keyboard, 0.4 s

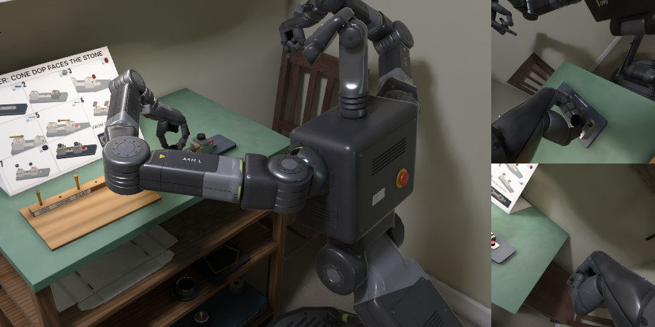R 143 556 1432, 0 100 0, -72 0 69, 0, tips 22 44 80, 18 48 125, 6 44 75, -10 40 66, -22 38 59. L -185 736 1192, 0 100 0, -89 0 -46, 18, tips 14 -29 124, 24 -61 126, 6 -62 125, -10 -43 56, -22 -41 51. Camera 810, 1 55 83, 100 -2 0

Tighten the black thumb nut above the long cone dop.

L> f1 q10 z4 thumb -1 12 3 index 1 -10 2 middle -1 -8 2
